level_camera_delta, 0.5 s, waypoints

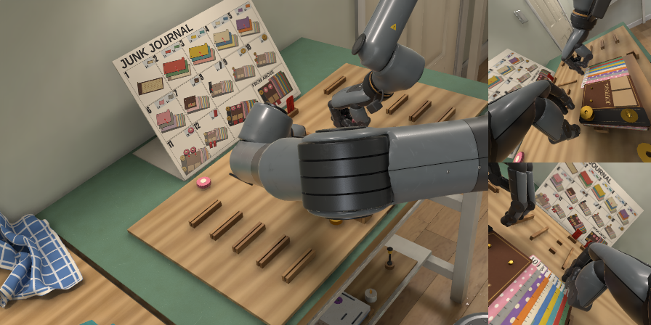R 121 736 1018, -5 100 5, -77 -7 63, 0, tips 24 44 81, 24 48 124, 6 43 75, -13 40 67. L 9 708 881, 6 100 7, -17 7 -98, 31, tips 16 -23 124, 26 -71 125, 6 -71 124, -13 -40 67. Base. Camera 1581, -9 61 79, 99 14 0

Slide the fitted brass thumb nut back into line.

Rt500500500i500500500m500500500r500500501 L504520500500497500501t500501500i500500500m500500500r500500500 B500500500
